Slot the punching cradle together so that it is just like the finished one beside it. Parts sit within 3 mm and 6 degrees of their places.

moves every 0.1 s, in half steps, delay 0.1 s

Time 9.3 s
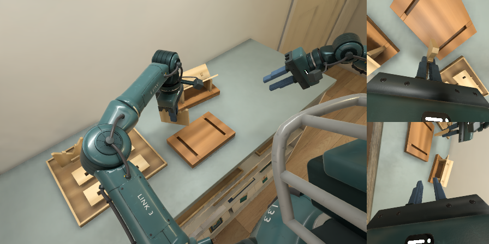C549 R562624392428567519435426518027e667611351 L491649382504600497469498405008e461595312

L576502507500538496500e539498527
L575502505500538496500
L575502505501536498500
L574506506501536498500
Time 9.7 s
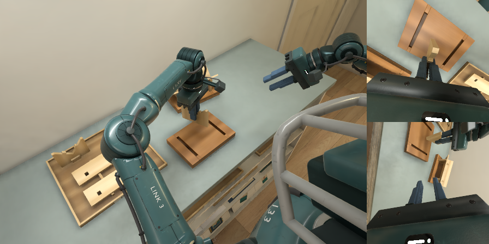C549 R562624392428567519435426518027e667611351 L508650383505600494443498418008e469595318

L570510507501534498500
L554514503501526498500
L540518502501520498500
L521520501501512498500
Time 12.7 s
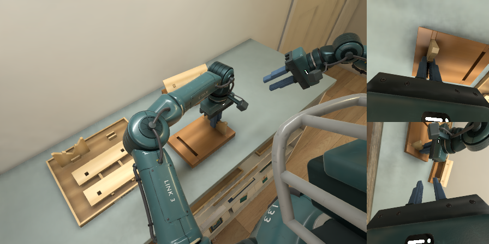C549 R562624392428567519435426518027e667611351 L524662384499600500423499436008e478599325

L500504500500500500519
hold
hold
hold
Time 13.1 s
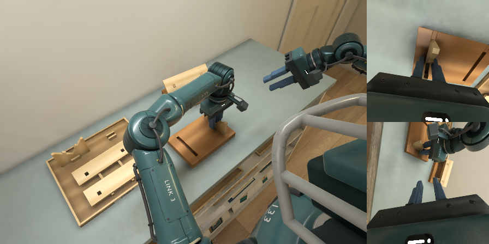C549 R562624392428567519435426518027e667611351 L524662384499600500423499436024e478599325

hold
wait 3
L500484500e503486497
L500468500
L496452499
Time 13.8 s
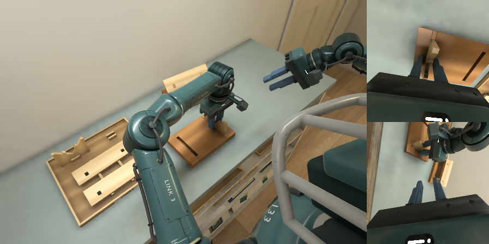C549 R562624392428567519435426518027e667611351 L524661384499600499423499436027e479598324

L490442498500496500500
L470438493500488500500
L452444486500482500500
L432460483500474500500
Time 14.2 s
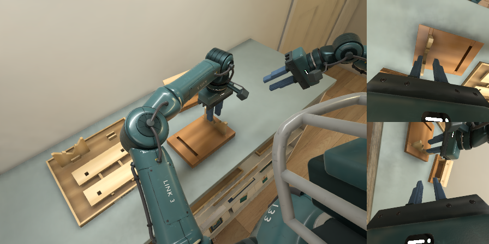C549 R562624392428567519436426518027e667611351 L521649383499600500426499433027e478593322

L418474480500468500500
L408486478500464500500e446486456
L406494478500464500500e448490455
L407498476500466500500
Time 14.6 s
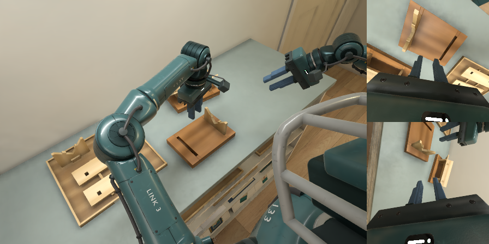C549 R562624392428567519435426518027e667611351 L503642379499600500443499418027e466589313

L407502476500466500500
L406500478499464502500
L408500478499464502500
L408500478500464500500e465502461
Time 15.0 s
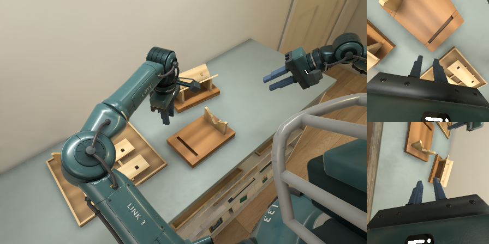C549 R562624392428567519435426518027e667611351 L482642374499600500468500405027e455590303

L406500478500466500500e469502463
L409498481500466500500e472506466
L407500480500464500500e475508469
R500500500 L408500478499464502500
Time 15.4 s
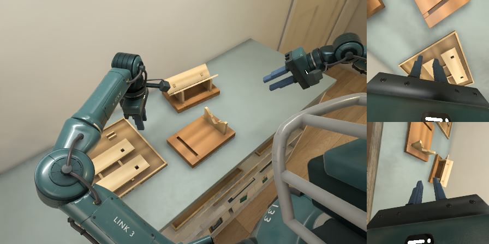C549 R562624392428567519435426518027e667611351 L462642369500600500495500400027e448591295

L408500477499466502500
L408500477500466500500
L408500478500464500500
L408500478499464502500
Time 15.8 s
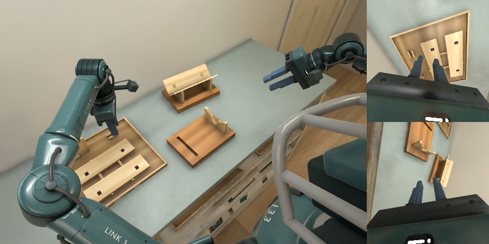C549 R562624392428567519435426518027e667611351 L441642364500600500522500402027e443594289

L408502478499466502500
L408504478500466500500
L411508480502466501500e497508501
L422512481501470503500e499508504
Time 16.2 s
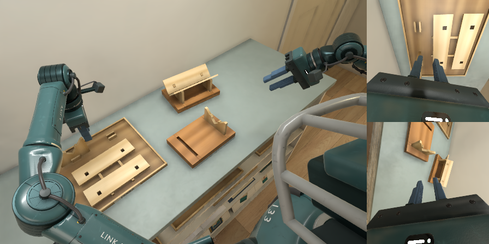C549 R562623392428567519435426518027e667611351 L420642359500600499547499412027e441597287

L437514485499476502500
L459516489500484500500
L478514496500492500500
L492508499
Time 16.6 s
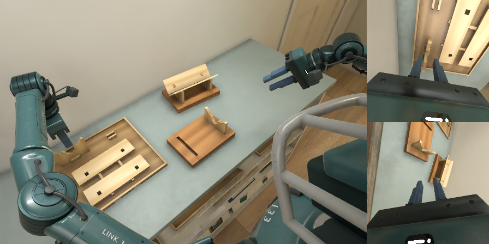C549 R562623392428567519435426518027e667611351 L407646355500600500563500422027e440599288

hold
hold
hold
hold
L500516500
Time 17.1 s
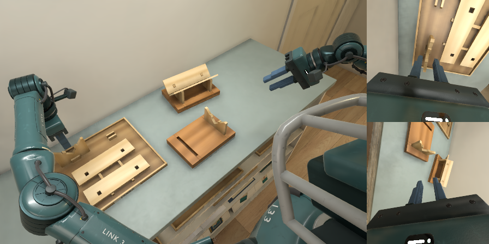C549 R562623392428567519435426518027e667611351 L405647355500600499564500423027e440600289

L500532500
L500550500
L500558500e485530490
L500552500
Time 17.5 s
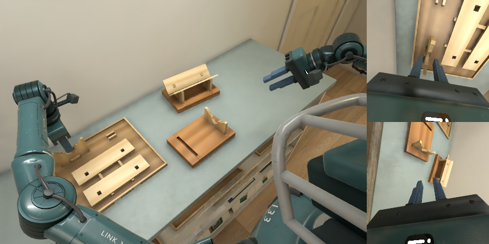C549 R562623392428567519435426518027e667611351 L405653355500600499564500423027e439602288

L500538500
L502524501
L500514500
hold
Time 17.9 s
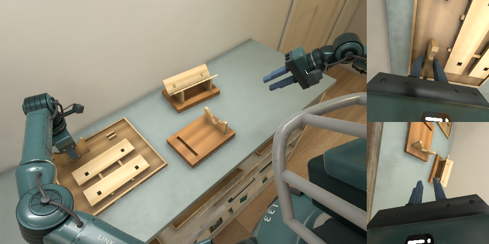C549 R562624392428567519435426518027e667611351 L406662355500600499564500423027e437607287

hold
L500500500500500500473
hold
hold
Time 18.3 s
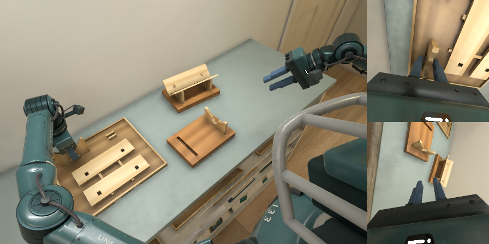C549 R562624392428567519435426518027e667611351 L405663355500600499564500423023e436607287

hold
hold
hold
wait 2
L502488501
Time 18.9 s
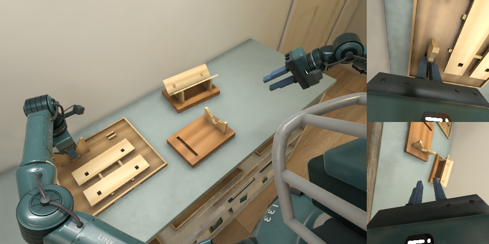C549 R562624392428567519435426518027e667611351 L405663355500600499564500423008e436607287

L504474501500502500500
L515462501500506500500
L529456502500514500500
L547456505501522498500
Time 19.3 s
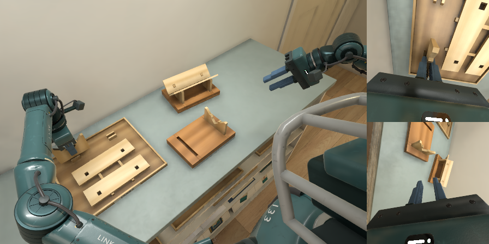C549 R562624392428567519435426518027e667611351 L408657356500600499561500421008e437605286

L562464506499530497500
L573478506499534497500
L576488507499538497500
L577496505499538497500e504488495
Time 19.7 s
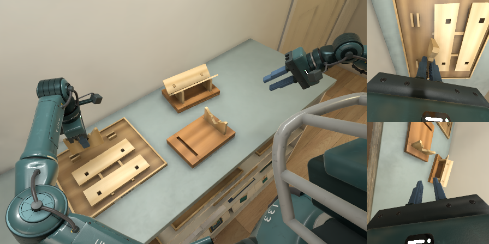C549 R562624392428567519435426518027e667611351 L422650357500600499540499409008e437601284

L579498506500538496500e504488500
L579500506500538496500e503492503
L579500506500536496500e506494507
L579500506499536497500
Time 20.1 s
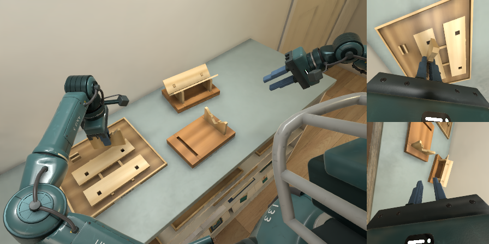C549 R562623392428567519435426518027e667610351 L439650358502600498512498401008e438599284

L579498506499538497500
L577500505500538496500
L577502505500538496500
L574500506501538498500
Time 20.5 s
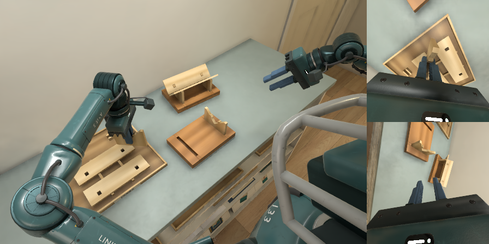C549 R562623392428567519435426518027e667611351 L457650360504600497483497402008e440598287

L576500507501536498500e516490525
L577500505500536496500e519488529
L577500505500538496500
L576502507499538497500
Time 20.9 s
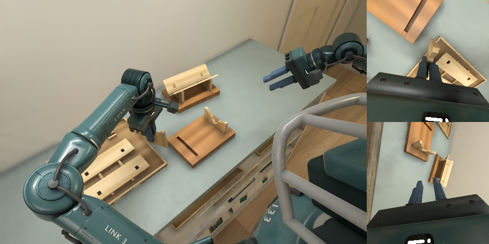C549 R562623392428567519435426518027e667611351 L474650361505600496456498410008e443596292

L576502507499536497500
L575506505499536497500
L569510504501534498500
L556516504501526498500e522500527
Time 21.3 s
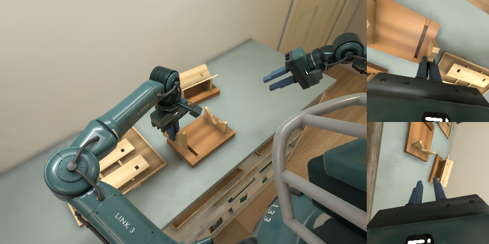C549 R562624392428567519435426518027e667611351 L491651362504600493432498427008e449596300

L542520503499520497500e516500521
L523520502499512497500e508506514
L508516501
L502512501
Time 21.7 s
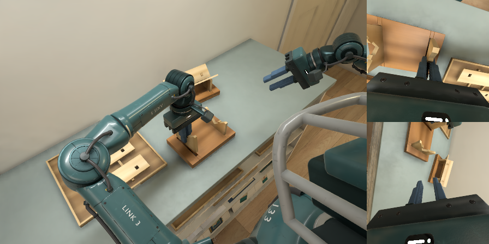C549 R562624392428567519435426518027e667610351 L499655363505600493423499436008e452596305

L502506501
L500502500
hold
hold
L500500500
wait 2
L500502500502500501500
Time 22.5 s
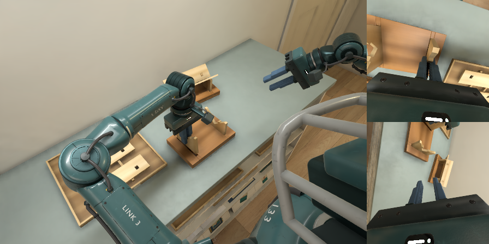C549 R562623392428567519435426518027e667611351 L499656363505600493423499436008e452597306

L500506500
L499506502
L499508502
L499508502
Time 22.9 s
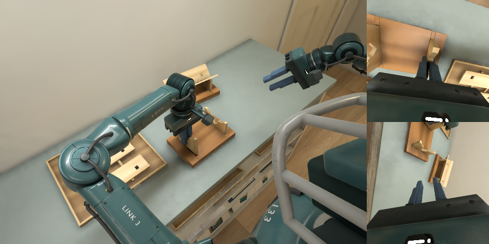C549 R562623392428567519435426518027e667611351 L499657363505600494423499436008e452598306

L497506501502500501500
L497506503505500504500
L499508502507500505500
L502510501507500505500
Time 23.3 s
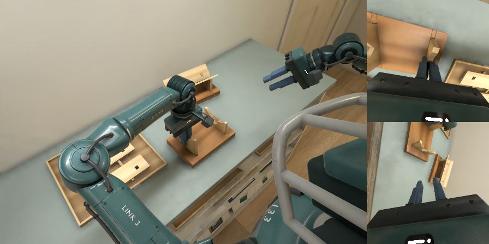C549 R562623392428567519435426518027e667611351 L499659364503600496423500436008e452598306

L500510500507500505500
L502510501507500505500
L502510501503500503500
L502510501
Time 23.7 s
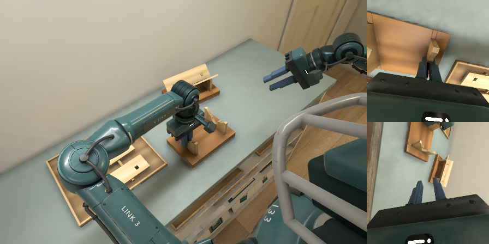C549 R562623392428567519435426518027e667611351 L499661363499600501423500436008e452598305

L502508501
hold
hold
L500500500
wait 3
L500500500500500500519
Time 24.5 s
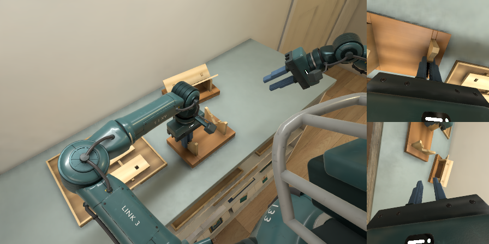C549 R562624392428567519435426518027e667611351 L499662363499600500423499436008e452598305

hold
hold
hold
hold
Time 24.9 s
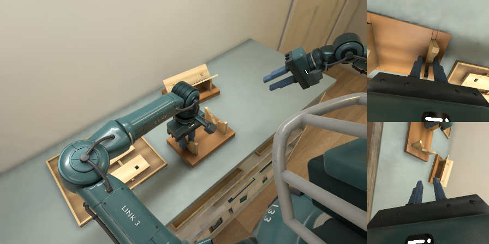C549 R562623392428567519435426518027e667611351 L499662363499600500423499436027e452598305

hold
L502488501
L503474499
L499456497500498500500
L493444495500496500540
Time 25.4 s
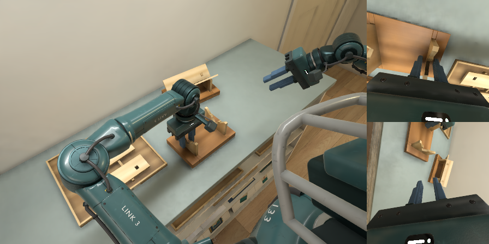C549 R562624392428567519435426518027e667611351 L499659363499600500423500436027e452597305

L486446491500488500540
L477460487500480500540
L468476484500474500540
L463486480500468500540
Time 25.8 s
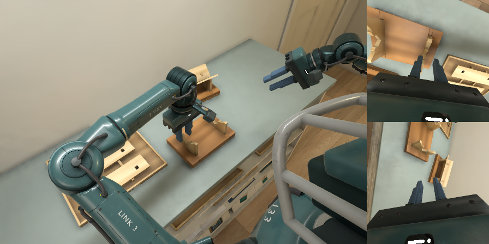C549 R562623392428567519435426518027e667611351 L496648362499600501429500429027e451593301

L459494478500466500540e481492465
L459498478500466500532
L459500478500464500500
L457502478500464500500
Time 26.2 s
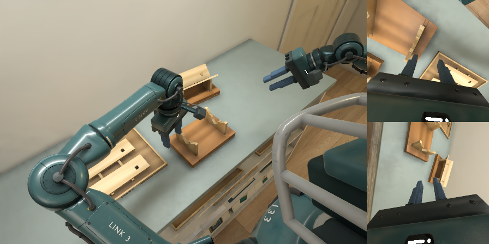C549 R562624392428567519435426518027e667611351 L487646357499600501449500414055e446592293

L458502476500466500500
L460502476498466499500
L459502478498466499500
L458504480499464502500
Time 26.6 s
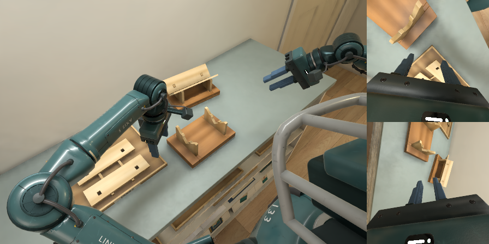C549 R562623392428567519435426518027e667611351 L478647352500600500474500403069e441593286

L459504478499464502500e487502467
L459502478500466500500e487502465
L457502478500466500500
L457504478500466500500
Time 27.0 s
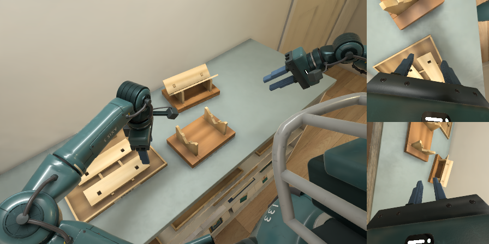C549 R562623392428567519436426518027e667611351 L469647347499600500501500400069e438595278

L459504478500466500500
L459504478500464500500
L459508478500464500500
L459514478500466500500
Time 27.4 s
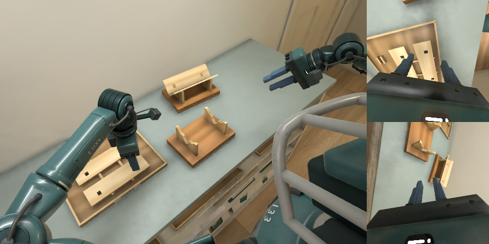C549 R562624392428567519435426518027e667611351 L459648342500600500528500404069e435598271

L459522478499466502500
L459530478499466502500
L466532483500470500500e492516476
L471532485500476500500e495512479
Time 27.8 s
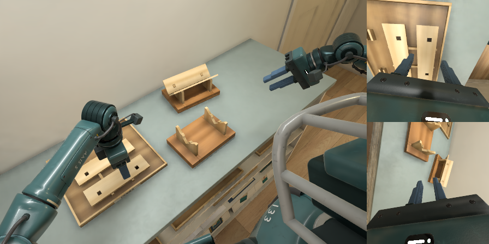C549 R562624392428567519435426518027e667611351 L450653337499600500553500415069e432602264

L483526489500484500500
L489520494500492500500
hold
hold
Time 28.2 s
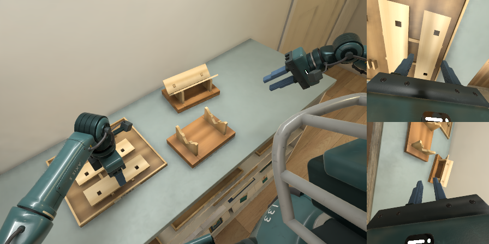C549 R562624392428567519435426518027e667611351 L445659334500600500564500423069e431605261

L500500500
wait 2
L500512500
L502524501500498500500
L502530501
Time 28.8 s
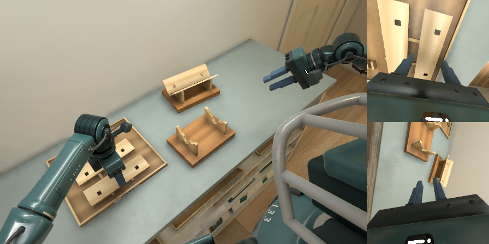C549 R562623392428567519435426518027e667611351 L445660334500600499563500423069e431605261

L500528500e495520502
L501522498e496520500
L500514500
hold
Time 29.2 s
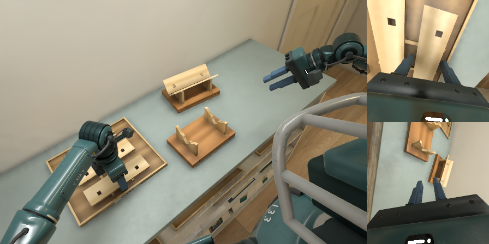C549 R562624392428567519435426518027e667611351 L446666334500600499564500423069e430609261

L500500500
L500500500500500500460
L500500500500500500460
L500500500500500500460
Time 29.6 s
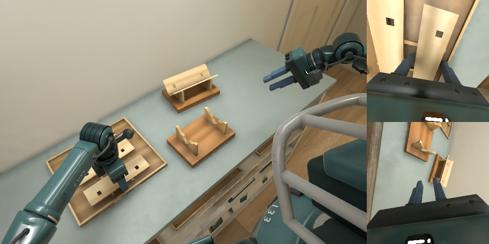C549 R562623392428567519435426518027e667611351 L446667334500600499564500423066e430609261

L500500500500500500460
L500500500500500500490
L500500500500500500490
L500500500500500500490
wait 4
L500488500
L504472501
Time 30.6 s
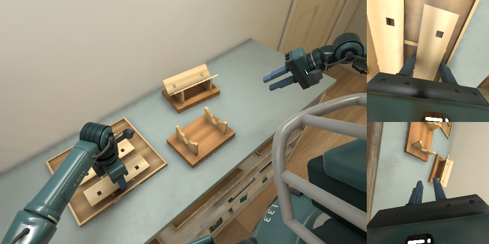C549 R562624392428567519435426518027e667611351 L446667334500600499564500423057e430609261

L512456509503500503500
L520446516507500505500
L537440527510500508500
L554442539515500512500
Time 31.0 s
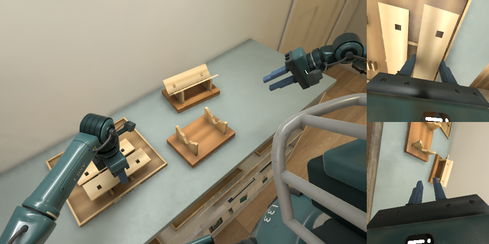C549 R562624392428567519435426518027e667611351 L448658336498600502564503423057e431606262

L565454548518500515500
L572470553519500518500e525452548
L579482557523502519500e530450556
L585488559525502520500e536456563
